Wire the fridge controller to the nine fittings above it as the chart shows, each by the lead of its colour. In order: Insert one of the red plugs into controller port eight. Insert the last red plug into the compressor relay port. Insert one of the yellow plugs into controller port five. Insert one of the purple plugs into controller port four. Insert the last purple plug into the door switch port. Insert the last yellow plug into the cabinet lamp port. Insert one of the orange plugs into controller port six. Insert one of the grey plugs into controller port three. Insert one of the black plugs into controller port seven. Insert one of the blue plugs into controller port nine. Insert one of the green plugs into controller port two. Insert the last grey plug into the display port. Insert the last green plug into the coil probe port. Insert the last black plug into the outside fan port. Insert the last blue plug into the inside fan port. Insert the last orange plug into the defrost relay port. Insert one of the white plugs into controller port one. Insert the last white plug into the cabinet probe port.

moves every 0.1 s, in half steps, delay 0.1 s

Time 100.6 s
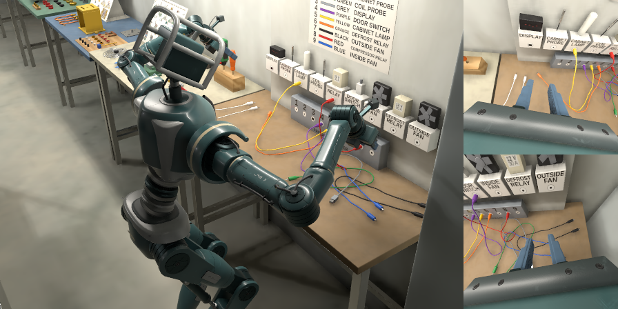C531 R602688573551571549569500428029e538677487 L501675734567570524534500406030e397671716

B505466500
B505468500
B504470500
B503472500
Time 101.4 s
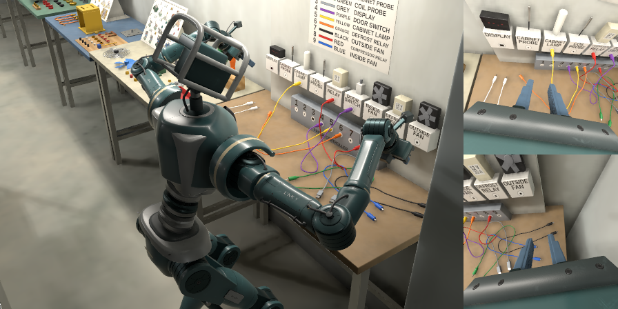C531 R620688552551571549569500428029e556677465 L518675713567570524534500406030e415671694

B502487500
B502490500
B501493500
hold
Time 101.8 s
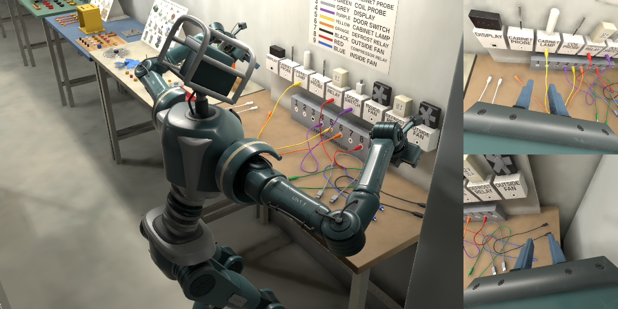C531 R623688548551571549569500428029e558677462 L521675709567570524534500406030e418671691

hold
hold
hold
hold
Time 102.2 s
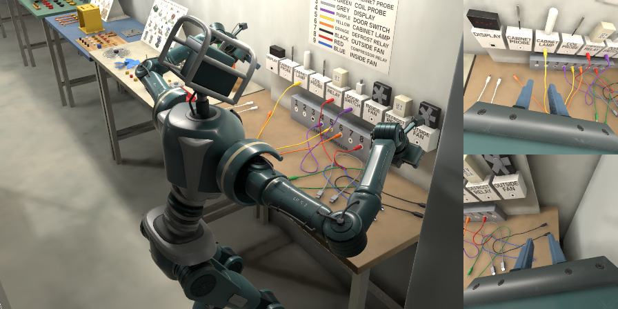C531 R623688547551571549569500428029e559677461 L522675709567570524534500406030e418671690

hold
L501502499500502500500
L509506486500508500500
L516514468500518500500
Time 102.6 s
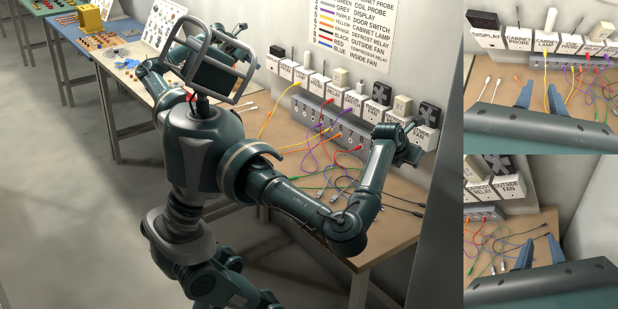C531 R623688547551571549569500428029e559677461 L523675708568570522531500405030e418671690

L530526440500534503500
L545540414500548503500
L555546396500556503500
L556548389500562503500
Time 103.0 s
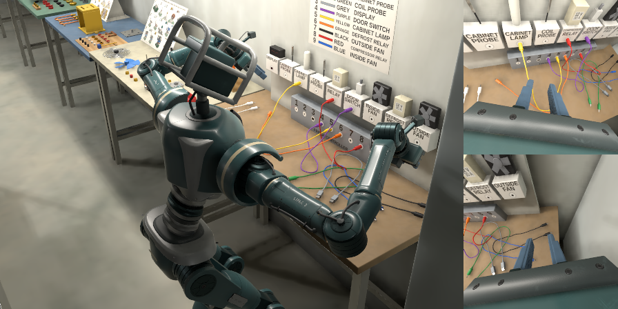C531 R623688547551571549569500428029e559677461 L530682694570571504505500400030e420671691

L558550385500564503500
L558552385500564503500e566470516
L557550386501564501500e582470515
L558550388501566501500e595474514
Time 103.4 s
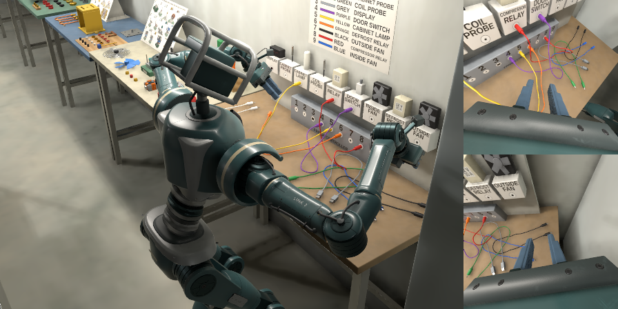C531 R623688547551571548569500428029e559677461 L542693669562573473460500409030e431666694

L558552388501564501500
L556552389501564501500
L555550388501564501500
L555550388501564501500
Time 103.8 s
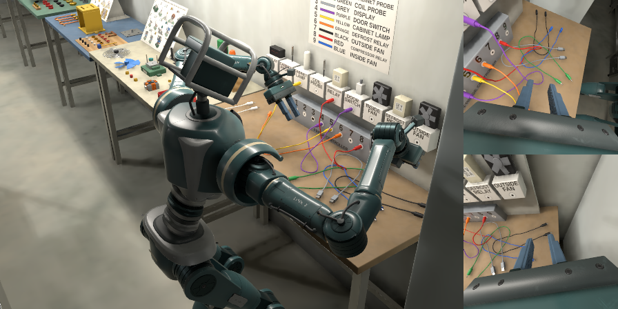C531 R623688547551571548569500428029e559677461 L553704645541575448422500438030e455662696

L554550389503562500500e640516466
L554552389503564500500
L555552388503564500500
L555552390503562500500
